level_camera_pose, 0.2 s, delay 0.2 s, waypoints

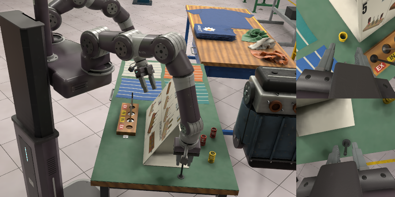R 187 830 943, 1 97 26, 100 0 -4, 32. L 58 813 1490, 36 84 -40, -74 -1 -67, 50. Base. Camera 1732, 3 51 86, 100 -6 0
R547707486501597526600500496032 L514703622536584460426499433050 B500500500

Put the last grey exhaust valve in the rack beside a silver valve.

R547710486 L521712620538584461427500431050
